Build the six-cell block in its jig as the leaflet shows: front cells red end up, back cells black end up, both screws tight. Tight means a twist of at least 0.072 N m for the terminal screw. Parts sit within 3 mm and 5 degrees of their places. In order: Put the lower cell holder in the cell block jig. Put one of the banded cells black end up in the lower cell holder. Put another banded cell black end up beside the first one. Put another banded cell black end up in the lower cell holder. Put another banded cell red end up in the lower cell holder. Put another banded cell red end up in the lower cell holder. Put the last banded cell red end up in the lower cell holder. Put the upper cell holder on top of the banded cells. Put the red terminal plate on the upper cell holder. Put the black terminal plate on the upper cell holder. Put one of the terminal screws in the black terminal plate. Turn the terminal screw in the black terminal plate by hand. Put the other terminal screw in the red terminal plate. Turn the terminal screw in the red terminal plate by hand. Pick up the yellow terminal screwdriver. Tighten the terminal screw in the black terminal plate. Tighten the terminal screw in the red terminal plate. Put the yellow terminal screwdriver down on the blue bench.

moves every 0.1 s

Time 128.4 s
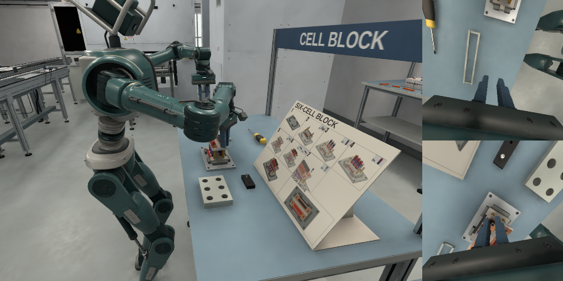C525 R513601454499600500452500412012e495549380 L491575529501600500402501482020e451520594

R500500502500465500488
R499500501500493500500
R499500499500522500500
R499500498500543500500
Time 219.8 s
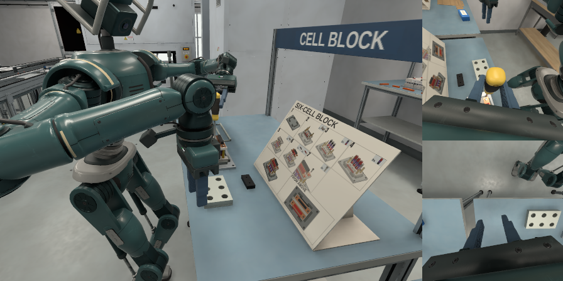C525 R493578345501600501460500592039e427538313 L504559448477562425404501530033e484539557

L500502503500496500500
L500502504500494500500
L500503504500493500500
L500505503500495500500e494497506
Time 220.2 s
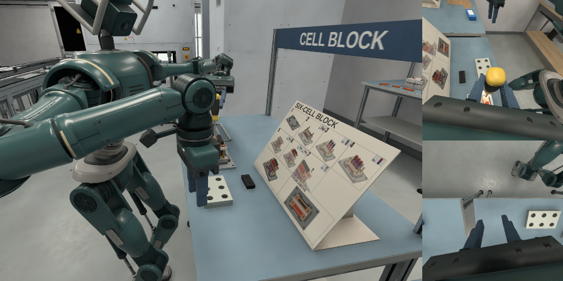C525 R493578345501600501460500592039e427538313 L504560450484562423402501521033e481539560

L500506502
L500505501
L500503500
L500502500500503500500
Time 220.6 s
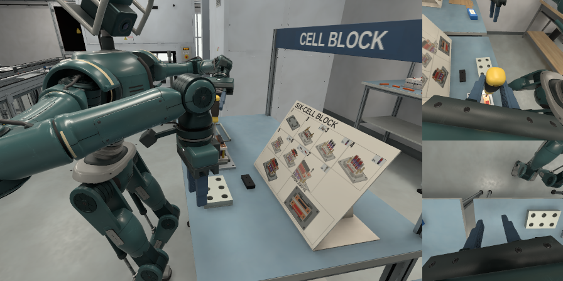C525 R493578345501600501460500592039e427538313 L504562450485562423402501520033e480539561

L499502499500507500500
L499502499500513500500
L499502500500518500500
L499502500500520500500
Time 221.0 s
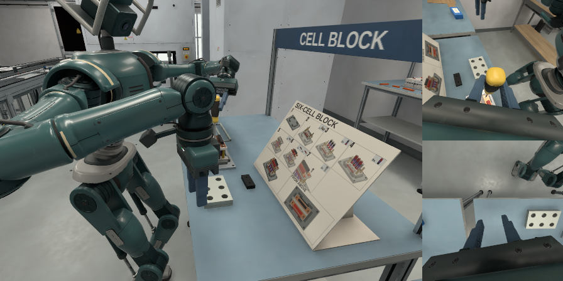C525 R493578345501600501460500592039e427538313 L503562450468562428409501541033e484541556

L498502500500521500500
L498502500500521500500
L498501500500521500500
L498501501500522500500
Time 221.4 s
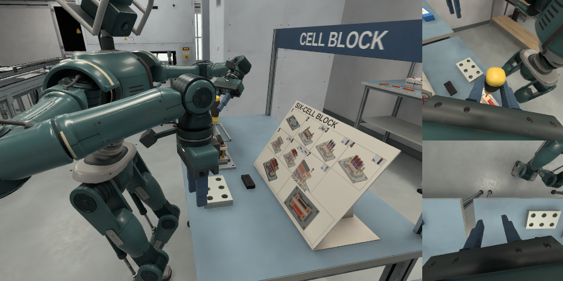C525 R493578345501600501460500592039e427538313 L503562450448562441425501566033e491542547

L499502501500522500500e515500474
L499502501500522500500
L498502501500522500500
L498502501500521500500
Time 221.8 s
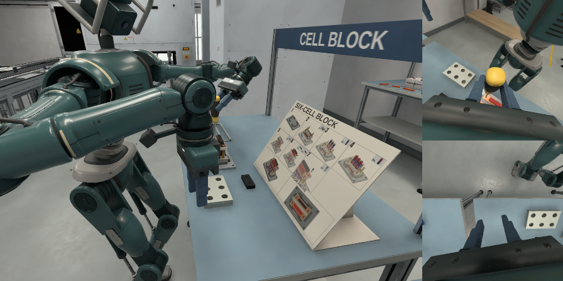C525 R493578345501600501460500592039e427538313 L502562450434562457446501584033e497542536

L499502501500521500500
L499502501500517500500
L499501501500511500500
L499500501
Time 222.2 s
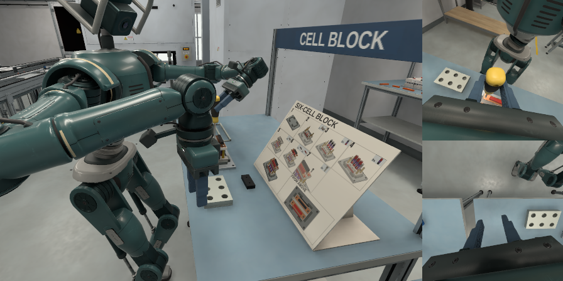C525 R493578345501600501460500592039e427538313 L502562450426561472465500594033e501542527

L499497500500500500500
L498494499500496500500
L497491498500494500500
L496494498500495500500e498494508
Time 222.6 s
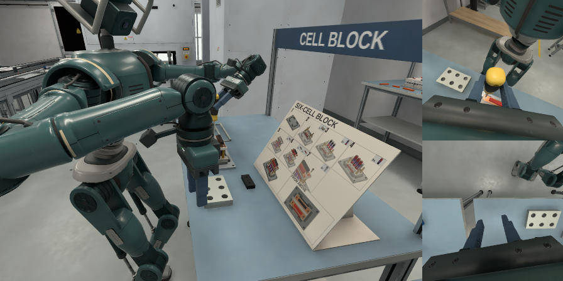C525 R493578345501600501460500592039e427538313 L501560450428562468460501592033e500541529

L497496499500497500500
hold
hold
hold
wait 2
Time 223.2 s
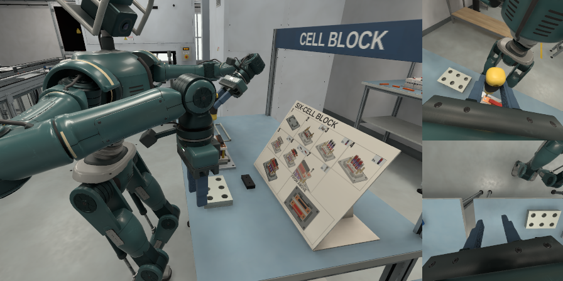C525 R493578345501600501460500592039e427538313 L500559450429562467459501591033e500540531

L500500500500497500500
L501501500500494500500
L502502500499490500500
L502502501499487500500
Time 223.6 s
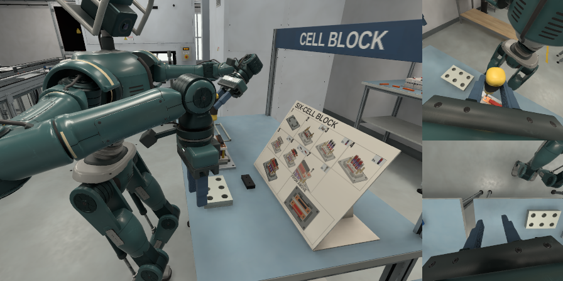C525 R493578345501600501460500592039e427538313 L501559450432562461451501587033e498540534

L503503501500487500500
L503504501500490500500
L502504500500494501500
L500504500
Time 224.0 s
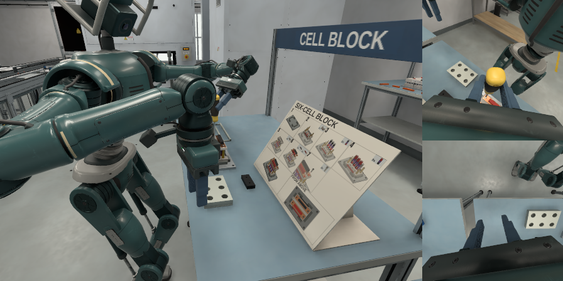C525 R493578345501600501460500592039e427538313 L502561450438561450438501578033e496542540

L500504500
L500504500
L500504500501503500500
L500504500501506500500
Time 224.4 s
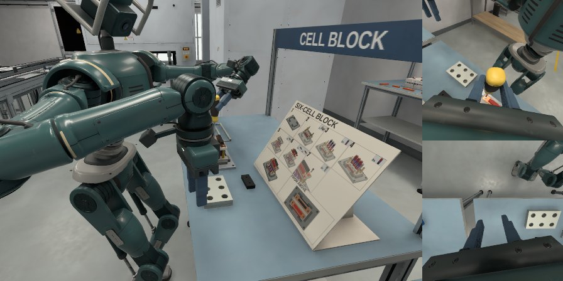C525 R493578345501600501460500592039e427538313 L502561450438561451439501579033e496542539

L499504500500511500500
L499504501500516499500
L499504501500518499500
L499504501501518500500
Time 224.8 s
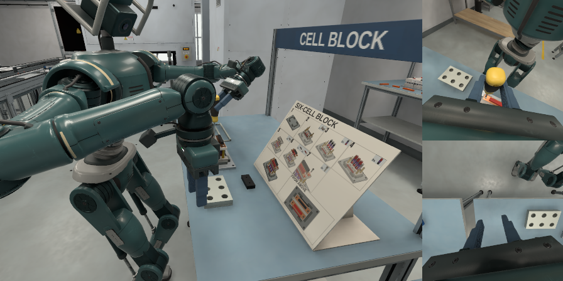C525 R493578345501600501460500592039e427538313 L501561450428561467460501591033e499542532

L499504501501519500500e508495475
L499504501500518500500e507491477
L499503500500514500500e505491482
L499503500500509500500
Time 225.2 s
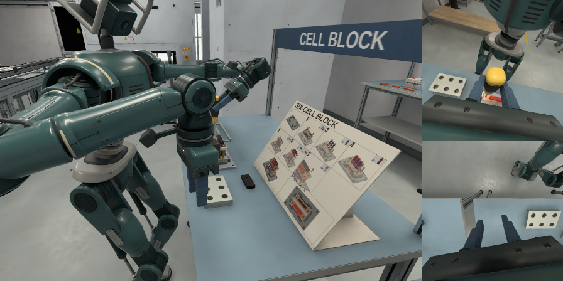C525 R493578345501600501460500592039e427538313 L501562451423561485481500598033e502538522

L499501499500502500500
L499499499500497500500
L498496499499495500500
L497493499499494500500
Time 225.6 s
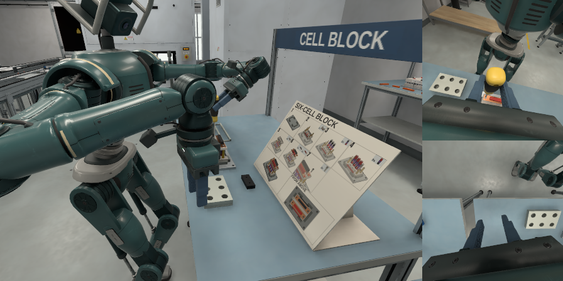C525 R493578345501600501460500592039e427538313 L500561450423561481477501597033e502538523

L496493499500495500500
L497495499500497500500
hold
hold
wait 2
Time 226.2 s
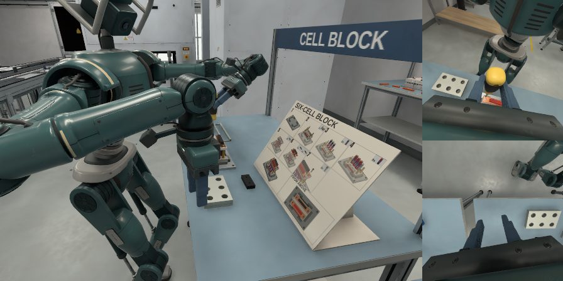C525 R493578345501600501460500592039e427538313 L499559450424562478473501596033e502537525

hold
L499497500e500495501
L500493500
L502488501500499499500
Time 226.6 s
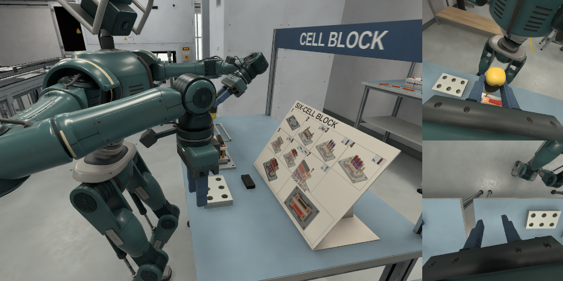C525 R493578345501600501460500592039e427538313 L499557450424562478473501596033e502536525

L504486503501497498500
L510491508503493494500
L516501512504490490500
L523515516505486486500
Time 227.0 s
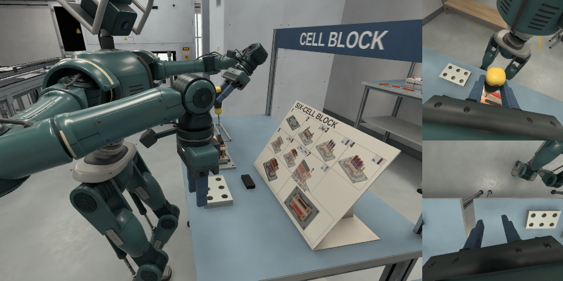C525 R493578345501600501460500592039e427538313 L505555454435571473462500592033e500532529

L527527519507483484500
L528534521509482484500
L528536521510482485500
L529535522511482485500e490497519
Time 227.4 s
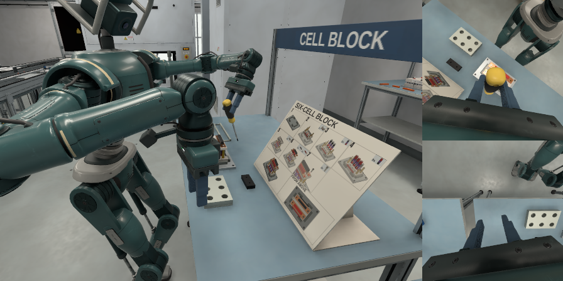C525 R493578345501600501460500592039e427538313 L518571463462587470438500578033e496532540

L529533524513482485500
L529529525514481486500
L529526525514481487500
L529524526516482488500
